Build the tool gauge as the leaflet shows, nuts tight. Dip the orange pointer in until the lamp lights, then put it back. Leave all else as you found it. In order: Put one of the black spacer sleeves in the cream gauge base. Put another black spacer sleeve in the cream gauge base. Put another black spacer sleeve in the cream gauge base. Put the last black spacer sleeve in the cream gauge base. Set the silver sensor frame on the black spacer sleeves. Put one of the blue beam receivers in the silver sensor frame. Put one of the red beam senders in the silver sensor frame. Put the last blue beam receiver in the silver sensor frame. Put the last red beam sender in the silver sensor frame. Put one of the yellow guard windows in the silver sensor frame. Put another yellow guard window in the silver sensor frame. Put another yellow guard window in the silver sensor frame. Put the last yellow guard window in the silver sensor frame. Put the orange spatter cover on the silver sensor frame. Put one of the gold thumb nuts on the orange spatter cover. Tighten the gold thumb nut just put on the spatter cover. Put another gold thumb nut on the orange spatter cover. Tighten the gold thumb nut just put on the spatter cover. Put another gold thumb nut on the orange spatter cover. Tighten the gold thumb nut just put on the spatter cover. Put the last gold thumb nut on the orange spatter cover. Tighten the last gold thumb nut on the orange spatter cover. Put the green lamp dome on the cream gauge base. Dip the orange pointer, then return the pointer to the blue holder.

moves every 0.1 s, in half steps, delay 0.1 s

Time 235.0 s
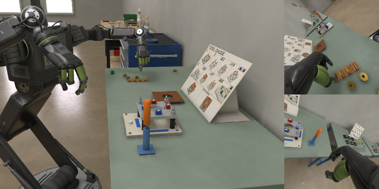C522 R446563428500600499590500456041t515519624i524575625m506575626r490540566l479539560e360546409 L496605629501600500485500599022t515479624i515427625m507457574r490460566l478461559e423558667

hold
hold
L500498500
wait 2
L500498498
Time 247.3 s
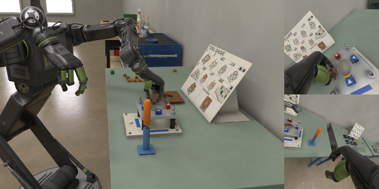C522 R446564428500600499590500456041t515519624i524575625m506575626r490540566l479539560e360546409 L512601493500600501401500484008t515471624i515439625m507456570r490459562l479460556e478535564

hold
hold
L498492502
L498488502
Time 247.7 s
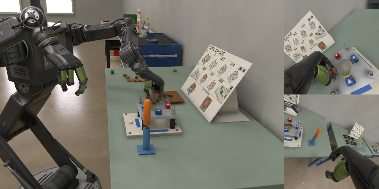C522 R445564428500600499590500456041t515519624i524575625m506575626r490540566l479539560e360546409 L512601493500600501401500484009t515472624i515439625m507456570r490459562l479460556e478535564

L499490504
Li500502499
Li500501500
Lt500498501i500502501m499500505r500501505l500501504
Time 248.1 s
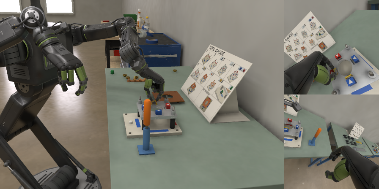C522 R446564428500600499590500456041t515519624i524575625m506575626r490540566l479539560e360546409 L512599493500600501401500484004t515468623i516442624m507456570r490459562l479460556e478534565

Li500501501
Lt500498501i500503501
Lt500496500i501505500m500500501r500500501
Lt500495500i501505500
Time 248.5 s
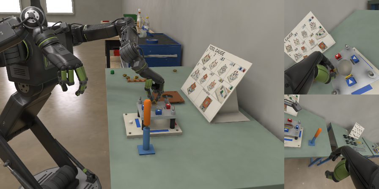C522 R446564428500600499590500456041t515519624i524575625m506575626r490540566l479539560e360546409 L512599493500600501401500484001t515466624i516443626m506456574r490460566l478461560e478534565

Lt500495500
Lt500498500i500504499
Lt500498499i500505498m500500498r500500498l501499498
Lm500500497r500500497
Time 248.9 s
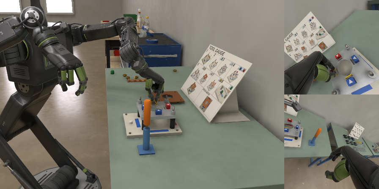C522 R445564428500600499590500456041t515519624i524575625m506575626r490540566l479539560e360546409 L512599493500600501401500484000t515464625i516446626m506457574r490460566l478461560e478534565

Lt501497499i501503499m500500497l501500497
Lm500500497r500500497l500500498
hold
hold
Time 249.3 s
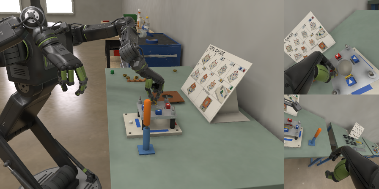C522 R446564428500600499590500456041t515519624i524575625m506575626r490540566l479539560e360546409 L512599493500600501401500484000t515464624i517447626m506456571r490460563l479461557e478534565

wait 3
Lt500499499i500501499
L498498502t500499500i500501500
L500496502t500502500i500498500
Lt500504500i500496500
Lt500511500i499487499m500500501r500500501l500500501
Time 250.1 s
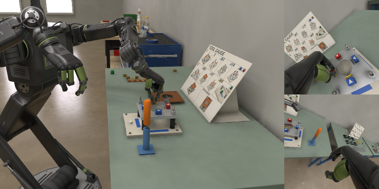C522 R446564428500600499590500456041t515519624i524575625m506575626r490540566l479539560e360546409 L512599493500600501401500484000t515465624i517446626m506456570r490460562l478461556e478534565

Lt500517500i499480500m500500502r500500502l500500502
Lt500512500i499483500
Lm500500502r500500502
Li499497500m500500502r500500502l501500501
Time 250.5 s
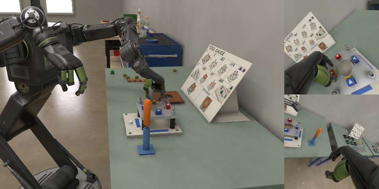C522 R446564428500600499590500456041t515519624i524575625m506575626r490540566l479539560e360546409 L512599493500600501401500484022t515479624i516428625m506456571r490460564l478461558e478534565

Lm500500502l501500501
hold
Lm500500501r500500501l500500501
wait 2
L499496504
L498494502
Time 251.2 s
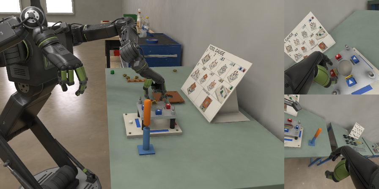C522 R446564428500600499590500456041t515519624i524575625m506575626r490540566l479539560e360546409 L512599493500600501401500484025t515481624i515425625m506457574r490460566l478461560e478534565

L498494502
hold
hold
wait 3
L496498503501500494500t500498500i500503500
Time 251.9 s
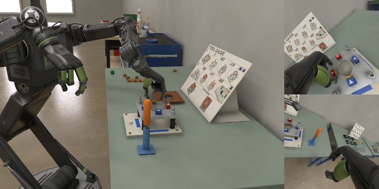C522 R446564428500600499590500456041t515519624i524575625m506575626r490540566l479539560e360546409 L512598493500600501401500484025t515481624i515425625m506457574r490460566l478461560e478534565

L492500501502502487500t500496500i500504500m500500498r500500498l501500498
L488500500503502481500t500498500i500502500m500499500r500500499l501500500
L488500502504502475500t500496499i500504499m500500499r500500498l500500499
L488500502505502473500t500499500m500500501r500500501l500500501
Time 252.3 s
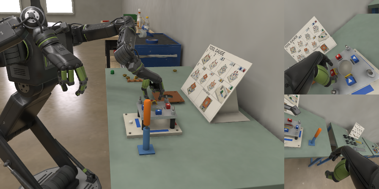C522 R446564428500600499590500456041t515519624i524575625m506575626r490540566l479539560e360546409 L511599493511599502402511485021t515478624i515428626m506456573r490460565l479461559e477533564

L488500500505502473500t500498500i500504500m500500499r500500499l500500499
L490502500504502477500i500502500m500500498r500499498l500500498
L494504501503500481500t500501500i500498500m500500501r500500501l500500501
L498508502502500489500t499500500i500499500
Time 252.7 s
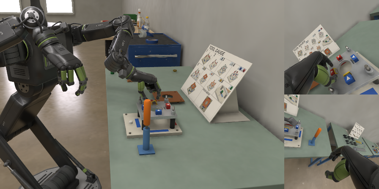C522 R445564428500600499590500456041t515519624i524575625m506575626r490540566l479539560e360546409 L510599492529595505405530487017t515476624i515431625m506457572r490459564l478461558e476533560

L503514504501500496500r500500502
hold
hold
L498500502t501501500
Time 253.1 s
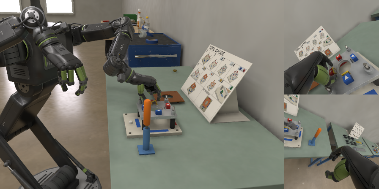C522 R446564428500600499590500456041t515519624i524575625m506575626r490540566l479539560e360546409 L511602492533594506406533487017t515475624i515430625m506457574r490460566l478461560e475534559

hold
hold
Lt501501501
hold
Lt501502501
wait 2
L501500504498500502500t501498500i500501500e498494498
L501500504499500506500t501496499i500503499m500500498r500500498l501500498
L503500504499500506500m500500497r500500497l501500497
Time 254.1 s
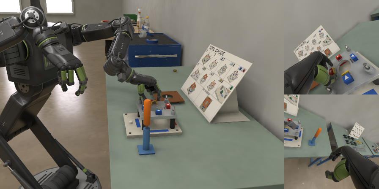C522 R445564428500600499590500456041t515519624i524575625m506575626r490540566l479539560e360546409 L511602493531595505406531487016t515474624i515430625m506457574r490460566l478461560e475534559

L503500504499500506500i500502500r500500497
L501498504499500504500t500499500m500500498r500499498l500500498
L501498504498500502500m500500498r500499498l500499499
Lt500499500i500501500l500499499
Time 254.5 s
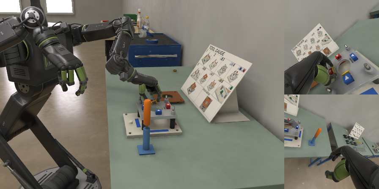C522 R446564428500600499590500456041t515519624i524575625m506575626r490540566l479539560e360547409 L511602493527596505405527487012t516471624i516432625m506457570r490459563l479461557e476534560

Li500502500
hold
Lt499503501i499500501m500499504r500500502l500500502
Li499499500
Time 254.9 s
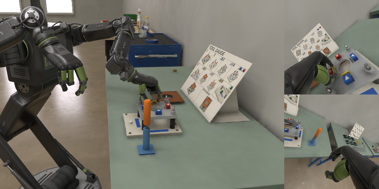C522 R446564428500600499590500456041t515519624i524575625m506575626r490540566l479539560e360547409 L511602493527596505405527487011t516471624i516433625m506457569r490459562l479460556e476534560

Lt499504501
Lm500500502r500500502l500500501
Lt499504501
Ll500501501
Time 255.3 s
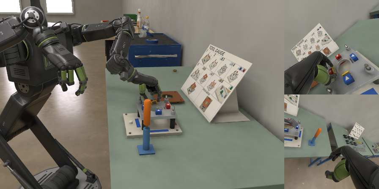C522 R446564428500600499590500456041t515519624i524575625m506575626r490540566l479539560e360547409 L511602493527596505405527487013t515472624i515432625m506456573r490459564l478460558e476534560

Lr500501501
Lt499504500
L498500502r500501501l501500501
Lt499504500
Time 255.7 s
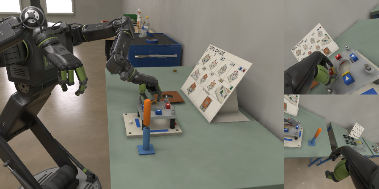C522 R446564428500600499590500456041t515519624i524575625m506575626r490540566l479539560e360547409 L511602493527596505405527487013t515473624i515432625m506456574r490460566l478461559e476534560

hold
hold
Lt500504501
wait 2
Lt500497500i500504500
Lt500496500
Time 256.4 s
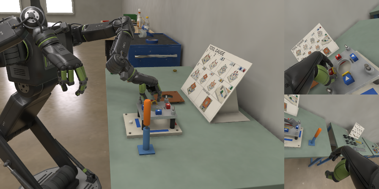C522 R446564428500600499590500456041t515519624i524575625m506575626r490540566l479539560e360547409 L511602493527596505405527487014t515474624i515432625m506456574r490460566l479461560e476534560

Lt500496500i500504500
L500500502t500499500i501500500
Lt501498499i501504499m500500499r500500499l500500499
Lm500500498r500500498l500500498
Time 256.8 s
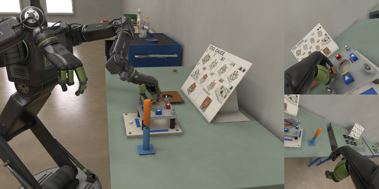C522 R445564428500600499590500456041t515519624i524575625m506575626r490540566l479539560e360547409 L511602493527596505405527487010t515471624i515434626m506456574r490460566l479461560e476534560

Lt501497499m500500497r500500497l500500497
Lm500500497
Lr500499498l500500498
Lm500500498
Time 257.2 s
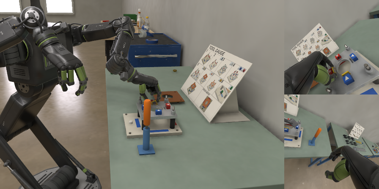C522 R446564428500600499590500456041t515519624i524575625m506575626r490540566l479539560e360547409 L511602493527596505405527487010t515471624i516435625m507456572r490460564l479461557e476534560

hold
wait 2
L498496502499500504500
L500496502498500509500
L501494504498500513500
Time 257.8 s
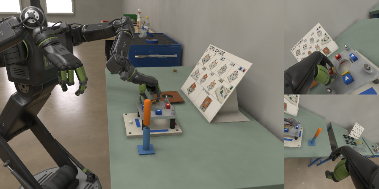C522 R446564428500600499590500456041t515519624i524575625m506575626r490540566l479539560e360547409 L511602492525597504404525487010t515471624i516435625m507456569r490459562l479461556e476534560

L501494504499500514500
L501494504496500513500
L503496504496500513500
L500496502499500514500
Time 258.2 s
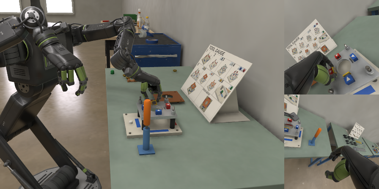C522 R446564428500600499590500456041t515519624i524575625m506575626r490540566l479539560e360547409 L511601493515599503402515487010t515471624i516435625m507456569r490459562l479461556e477534563

L500496502499500514500
L500496502498500513500
L500496502498500511500
L501496504498500509500
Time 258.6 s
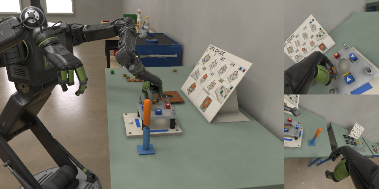C522 R446564428500600499590500456041t515519624i524575625m506575626r490540566l479539560e360547409 L511601492504600502401505487010t515471624i516435625m507456569r490459562l479461556e478535564

L501496504497500507500
hold
hold
hold
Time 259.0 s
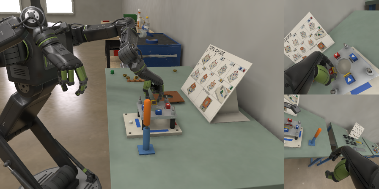C522 R446564428500600499590500456041t515519624i524575625m506575626r490540566l479539560e360547409 L511601492500600501401501487010t515471624i516435625m507456569r490459562l479461556e478535565

hold
hold
hold
L498498502500498502500
L498498502499496504500
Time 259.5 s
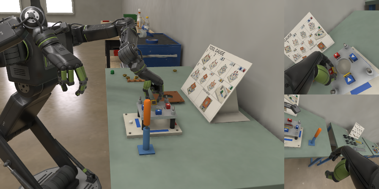C522 R446564428500600499590500456041t515519624i524575625m506575626r490540566l479539560e360547409 L511601492501600501401501487010t515471624i516435625m507456569r490459562l479461556e478535565

L501500504499496508500
L503500506498498511500
L503500504498500511500
L503500504498500511500
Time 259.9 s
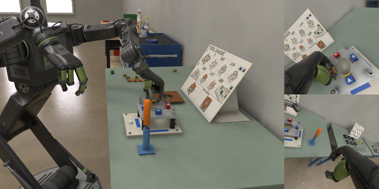C522 R446564428500600499590500456041t515519624i524575625m506575626r490540566l479539560e360547409 L512601493495600500401495484010t515471624i516435625m507456569r490459562l479461556e478536565

L501500504498500511500
L501500504498500509500
hold
hold
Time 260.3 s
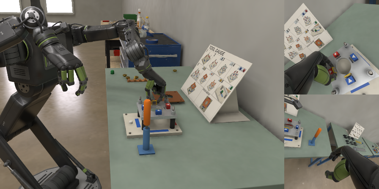C522 R446564428500600499590500456041t515519624i524575625m506575626r490540566l479539560e360547409 L512601493488599499402488485010t515471624i516435625m507456569r490459562l479461556e479537566

hold
hold
hold
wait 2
L498500502
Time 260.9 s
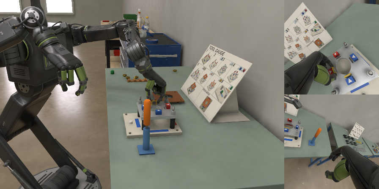C522 R446564428500600499590500456041t515519624i524575625m506575626r490540566l479539560e360547409 L512602493487599498402487485010t515471624i516435625m507456569r490459562l479461556e479537566

hold
L498500502
L498500502
hold
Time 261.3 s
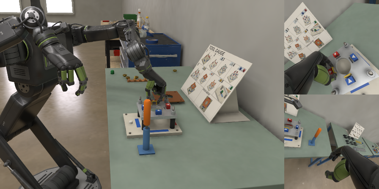C522 R446564428500600499590500456041t515519624i524575625m506575626r490540566l479539560e360547409 L512602493487599498402487485010t515471624i516435625m507456569r490459562l479461556e479538566

L498500502
hold
hold
hold
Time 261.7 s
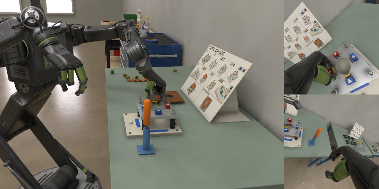C522 R446564428500600499590500456041t515519624i524575625m506575626r490540566l479539560e360547409 L512602493487599498402487485010t515471624i516435625m507456569r490459562l479461556e479538566

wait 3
Lt501499500i500502500
L498500502t500501500i500501500
Lt500502500i500498500
R496498501 L499494504t499504500i500496500
R484496491500504500500 L499476504t500507500i500492500m500500501r500500501l500500501e497484496
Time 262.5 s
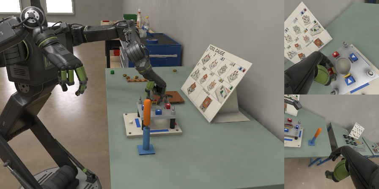C522 R446564428500600499590500456041t515519624i524575625m506575626r490540566l479539560e360547409 L512602493487599498402487485012t516472624i516434625m507456569r490459562l479461556e479538566

R470496479500508500500 L498456511500502500500t500506500m500500502r500500502l500500502
R455494466500514500500 L493458540500514498500
R445494457500516500500 L487474576500524498500t500502500m500500504r500500502l500500502
R448494461500516500500 L483488599500532498500
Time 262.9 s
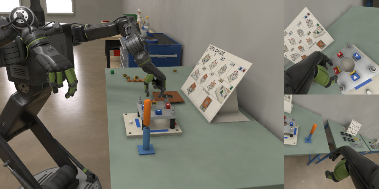C522 R440563423500600500587500451041t515519624i524575625m506575626r490540566l479539560e353547410 L511596496488599499401488489022t515478624i515427626m507456571r490459564l478461558e479533571

R455496467500514500500 L479496606500534498500r500501502e505486625
R467498474500510500500 L477502606500536498500l501500501e494492625
R476496480500506500500 L477502606500536498500e485502627
R488496490498504500500 L479504606502536498500e476512624
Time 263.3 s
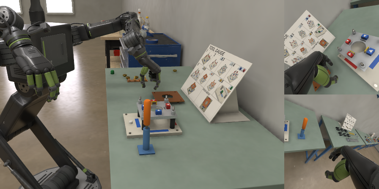C522 R429563414500600500581500442041t515519624i524575625m506575626r490540566l479539560e342547412 L507595521490600502402490518023t515479624i515427626m507456574r491460566l479461559e481531598

L479504606500536498500e464516625
L481504607500534498500e452520625
R499498504 L481504609500534498500e439526623
L479502608500536498500e426530619
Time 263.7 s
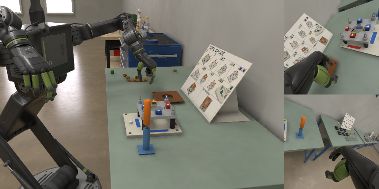C522 R429563413500600499581500441041t515519624i524575625m506575626r490540566l479539560e341547412 L503596545494600504410493543023t515479624i515427626m507456574r491460566l479461560e473534626

L475502608500536498500e415534611
L477504608498536500500
L479504608498536500500
L481504609500536498500
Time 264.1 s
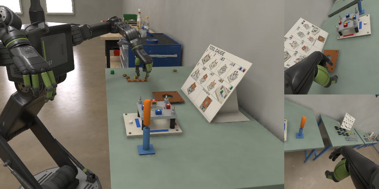C522 R429563413500600499581500441041t515519624i524575625m506575626r490540566l479539560e341547412 L498597568496600504425494566023t515479624i515427626m507456574r491460566l479461560e455542651

L481504607500536498500
L477506608500536498500
L475504608498536498500
L477506608498536498500e426538520
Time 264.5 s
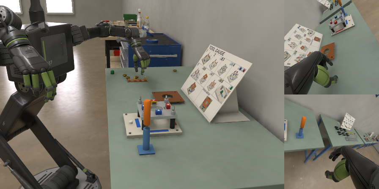C522 R429563414500600499581500441041t515519624i524575625m506575626r490540566l479539560e341547412 L494598592499600503445497583023t515479624i515427626m507456574r491460566l479461560e433551664

L479508606500536500500
L480512603500536500500
L483516599500536500500
L487518584500532500500
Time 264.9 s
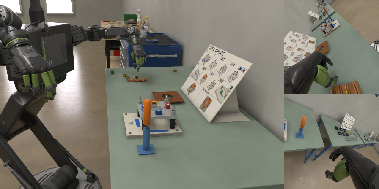C522 R428563414500600499581500441041t515519624i524575625m506575626r490540566l479539560e341547412 L489601615501600501469499595023t515479624i515427626m507456574r491460566l479461560e419558668

L488522567500526500500
L491526542500516502500
L497528517e500506500
L500518502502502500500
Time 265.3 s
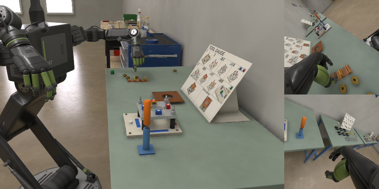C522 R428563414500600499581500441041t515519624i524575625m506575626r490540566l479539560e341547412 L487606628501600500484500599023t515479624i515427626m507456574r491460566l479461560e415560668

L500504500
hold
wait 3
R502500498 L502500498
L501500496
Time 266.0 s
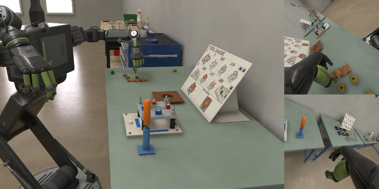C522 R428563414500600499581500441041t515519624i524575625m506575626r490540566l479539560e341548412 L487608628501600501485500599023t515479624i515427626m507456574r491460566l479461560e415561668

R502502500
R502500500
hold
hold
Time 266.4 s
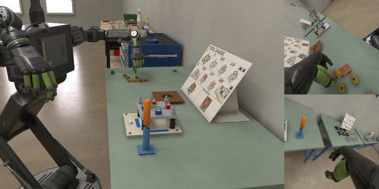C522 R429563414500600499581500441041t515519624i524575625m506575626r490540566l479539560e342548412 L487608628501600501485500599023t515479624i515427626m507456574r491460566l479461560e415560668

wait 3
L500514498
L499530496
L499540496500500502500
L500540498
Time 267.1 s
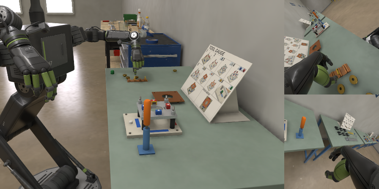C522 R429563414500600499581500441041t515519624i524575625m506575626r490540566l479539560e342548412 L487611627501600501485500599023t515479624i515427626m507456574r491460566l479461560e415560668

L500532500
L500524500
L500512500
hold
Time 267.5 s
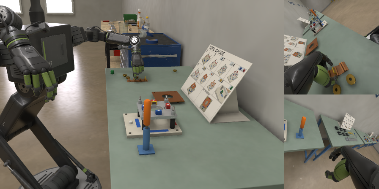C522 R429563414500600499581500441041t515519624i524575625m506575626r490540566l479539560e342548412 L487619627500600501485499599023t515479624i515427626m507456574r491460566l479461560e416560668

hold
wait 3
Lt500496501i500505500
hold
Lt500496500i500505500
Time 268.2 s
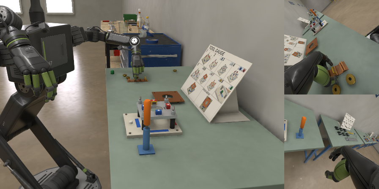C522 R429563414500600499581500441041t515519624i524575625m506575626r490540566l479539560e342548412 L487619627500600501485499599020t515478624i515429626m507456574r491460566l479461560e416560668

Lt500494500i500505500
Lt500494500i500505500
Li500505500
Lt500495500i500506500
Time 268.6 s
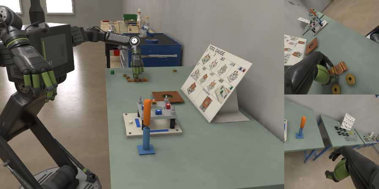C522 R429563414500600499581500441041t515519624i524575625m506575626r490540566l479539560e342548412 L487619627500600501485499599011t515472625i516435626m507456574r491460566l479461560e416560668

Lt500498499i500502499
Lt500496499i500504499m500500498r499499498l500500499
Lm500500497r500500497l500500498
Lt500494499i501506499l500500497
Lm500500497r500500497
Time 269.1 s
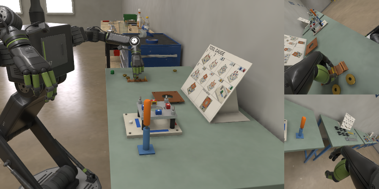C522 R429563414500600499581500441041t515519624i524575625m506575626r490540566l479539560e342548412 L487619627500600501485499599010t515471625i515436626m507456572r490460565l479461559e416560668

hold
hold
L501476496500498500500
L503454485500494500500
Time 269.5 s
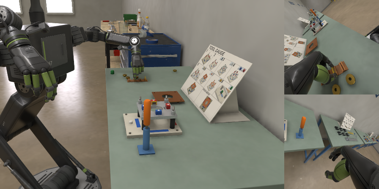C522 R429563414500600499581500441041t515519624i524575625m506575626r490540566l479539560e342548412 L487619627500600501485499599009t515471625i516436626m507456570r490460562l479461556e416560668

L504450453500484500500e500506498
L504458420500476500500
L504464400500472500500
L503472394500470500500
